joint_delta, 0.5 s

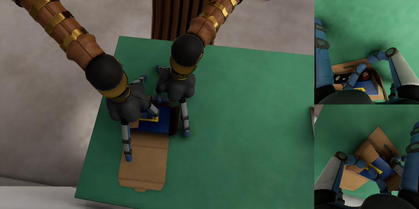R joints 35 55 -116 74 65 -53 -38, 620 -108 42, 0 16 -99, -1 99 16, 17, tips 0 -17 159, 146 0 157, 0 19 162, -146 0 157. L joints -12 4 -16 79 5 -76 -34, 526 -8 3, 7 -12 -99, -48 87 -13, 14, tips 0 17 163, 144 0 160, 0 -16 163, -145 0 158. Torso joints 660. Base. Camera 833 13 708, -37 -9 -93, -15 99 -3

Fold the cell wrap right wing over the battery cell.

R498490502483511513480515t500485513i499500500m500500500r500500500 L494507496492503502509487t500497499i503500497m500500500r500500500 T499 B500500500
